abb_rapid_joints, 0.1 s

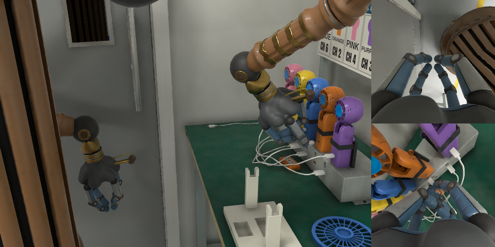R joints 22 91 -128 116 43 -82 -41, 648 -121 913, 54 -29 -79, -70 37 -62, 0, tips 0 35 114, 10 4 178, -1 -8 138, -6 3 175. L joints -34 -54 11 128 5 -66 137, 205 281 670, 16 0 -99, 34 -94 6, 16, tips 0 18 179, 18 0 178, 0 -18 179, -17 0 178. Torso joints 419. Base. Camera -193 -755 1386, 52 76 -38, 81 -58 -4
T_ROB_R: MoveAbsJ [21.5,91.3,-128.3,115.9,42.7,-82.1,-41.2], vmax, fine, tool0;
T_ROB_R: g_MoveTo 0.0;
T_ROB_R: Set_thumb [0.0,34.5,114.2];
T_ROB_R: Set_index [9.7,3.6,178.4];
T_ROB_R: Set_middle [-0.5,-7.8,138.5];
T_ROB_R: Set_ring [-6.4,2.6,175.5];
T_ROB_L: MoveAbsJ [-34.5,-54.0,11.3,127.5,5.3,-66.0,136.5], vmax, fine, tool0;
T_ROB_L: g_MoveTo 15.8;
T_ROB_L: Set_thumb [0.0,17.5,178.5];
T_ROB_L: Set_index [17.5,0.0,178.5];
T_ROB_L: Set_middle [0.0,-17.9,178.9];
T_ROB_L: Set_ring [-17.4,0.0,178.3];
Set_torso [419.3];
Set_base [0.0,0.0,0.0];

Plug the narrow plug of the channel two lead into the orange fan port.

T_ROB_R: MoveAbsJ [21.8,91.1,-127.1,115.2,44.8,-82.4,-41.0], vmax, fine, tool0;
T_ROB_R: Set_thumb [0.0,33.9,119.4];
T_ROB_R: Set_index [-2.5,4.0,171.2];
T_ROB_R: Set_middle [0.5,-13.2,130.0];
T_ROB_R: Set_ring [4.2,2.0,168.8];
T_ROB_L: g_MoveTo 15.7;
T_ROB_L: Set_thumb [0.0,17.4,178.5];
T_ROB_L: Set_index [17.8,0.0,178.6];
T_ROB_L: Set_middle [0.0,-17.8,178.6];
T_ROB_L: Set_ring [-17.7,0.0,178.4];
Set_base [-0.1,-0.1,0.0];
